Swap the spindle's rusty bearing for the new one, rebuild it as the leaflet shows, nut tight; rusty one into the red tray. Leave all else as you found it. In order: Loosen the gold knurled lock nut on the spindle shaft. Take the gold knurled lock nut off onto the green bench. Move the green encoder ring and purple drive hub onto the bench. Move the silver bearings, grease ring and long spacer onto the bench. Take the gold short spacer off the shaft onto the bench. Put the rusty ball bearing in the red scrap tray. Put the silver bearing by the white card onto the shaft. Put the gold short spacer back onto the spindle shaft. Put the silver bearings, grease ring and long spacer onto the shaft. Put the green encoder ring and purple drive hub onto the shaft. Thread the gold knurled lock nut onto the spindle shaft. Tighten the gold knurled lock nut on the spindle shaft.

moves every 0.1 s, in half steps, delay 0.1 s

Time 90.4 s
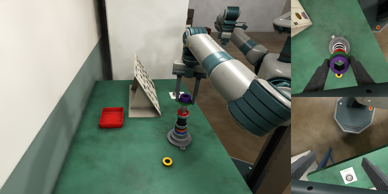C531 R620589514500600500457500410128e645545591 L544600409500600500595500470057e563552329

hold
hold
hold
L487484491
L467472479
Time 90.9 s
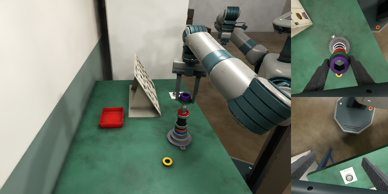C531 R620589514500600500457500410128e645545591 L544599409500600500595500470057e563552329

L437476461
L412492447
L396516440
L392534438e495532490
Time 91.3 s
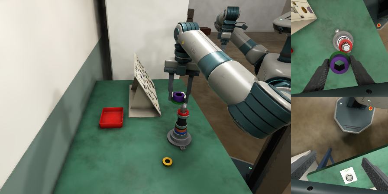C531 R620589514500600500457500410128e645545591 L533597403501600500595500470057e564553328

L398556442e495534490
L408572447e495536490
L425584456e493538491
L443590464
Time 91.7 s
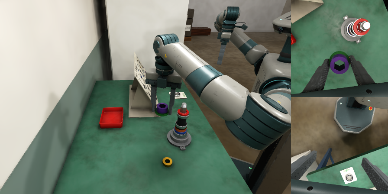C531 R620589514500600500457500410128e645545591 L518604395501600500595499470057e563559326

L458596473
L469600482
L479604488
L488606493
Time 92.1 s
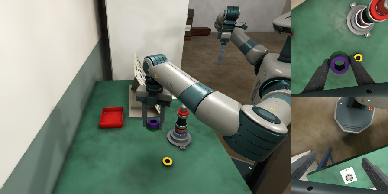C531 R620589514500600500457500410128e645545591 L509622389500600500595500470057e562566324

L494608496e499534492
L500608498e498530494
L502598498
L504584498
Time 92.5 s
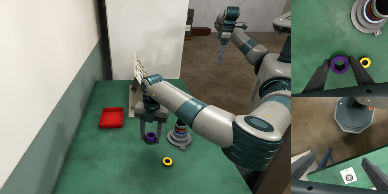C531 R620589514500600500457500410128e645545591 L507640388500600499595500470057e561572323

L504564500
L504546500
L504534502
L504526502
